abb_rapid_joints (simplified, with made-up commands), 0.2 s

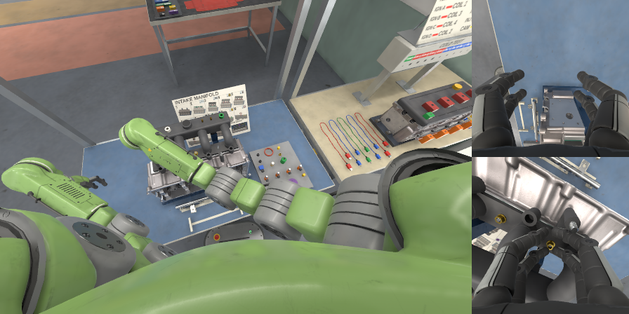R joints -52 36 11 60 122 133 53, 449 221 255, 13 -7 -99, -61 78 -14, 4, tips 18 -10 146, 18 10 147, -18 10 147, -18 -10 146. L joints 52 -17 67 56 129 136 -92, 334 518 237, 0 -1 -100, 98 18 0, 84, tips 18 50 146, 18 -50 147, -18 -50 147, -18 50 147. Torso joints 811. Base. Camera 95 -6 917, 45 -7 -89, -14 -99 0
T_ROB_R: MoveAbsJ [-52.3,35.9,11.2,59.6,122.2,133.2,52.7], v10, fine, tool0;
T_ROB_R: g_MoveTo 3.8;
T_ROB_R: Set_thumb [18.2,-9.7,146.3];
T_ROB_R: Set_index [18.4,10.0,146.9];
T_ROB_R: Set_middle [-18.4,10.0,146.7];
T_ROB_R: Set_ring [-18.4,-9.9,146.5];
T_ROB_L: MoveAbsJ [51.7,-16.6,67.0,56.4,129.1,136.1,-92.2], v10, fine, tool0;
T_ROB_L: g_MoveTo 83.8;
T_ROB_L: Set_thumb [18.4,50.2,146.3];
T_ROB_L: Set_index [18.4,-49.7,146.9];
T_ROB_L: Set_middle [-18.4,-49.8,146.9];
T_ROB_L: Set_ring [-18.4,50.4,146.7];
Set_torso [810.5];
Set_base [0.0,0.0,0.0];

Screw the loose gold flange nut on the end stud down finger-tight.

T_ROB_R: MoveAbsJ [-52.4,35.7,12.9,59.7,120.2,136.1,50.5], v60, fine, tool0;
T_ROB_R: g_MoveTo 3.4;
T_ROB_R: Set_thumb [18.2,-9.5,146.4];
T_ROB_R: Set_index [18.4,9.7,146.9];
T_ROB_R: Set_middle [-18.4,10.3,146.8];
T_ROB_R: Set_ring [-18.4,-9.7,146.8];
T_ROB_L: g_MoveTo 84.3;
T_ROB_L: Set_thumb [18.4,50.0,146.3];
T_ROB_L: Set_index [18.4,-50.0,146.9];
T_ROB_L: Set_middle [-18.4,-50.1,146.9];
T_ROB_L: Set_ring [-18.4,50.5,146.7];
Set_base [0.1,0.1,0.0];
